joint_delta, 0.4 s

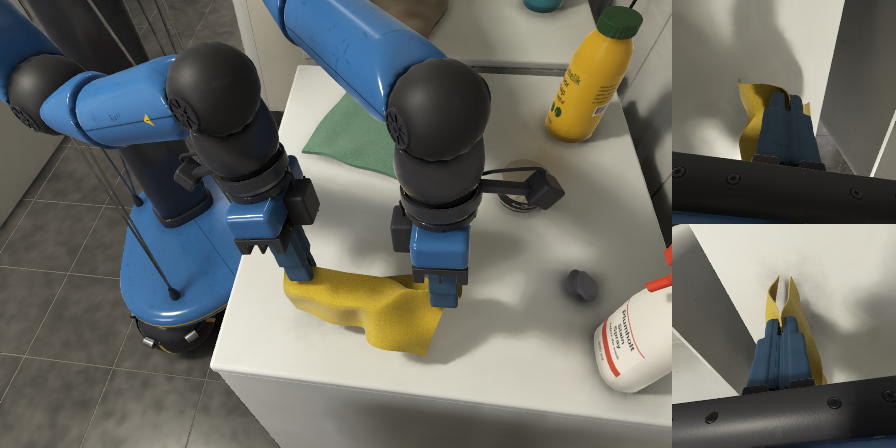R joints -22 38 81 -4 -101 -22, 656 1 99, 31 5 -95, -65 74 -17, 3. L joints -9 61 36 -1 -83 -128, 780 106 98, 24 -2 -97, 65 -74 17, 3. Torso joints 642. Camera 902 -106 554, -48 31 -82, 60 80 -5

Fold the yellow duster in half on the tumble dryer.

R496498504491500500498 L504492516511495494501
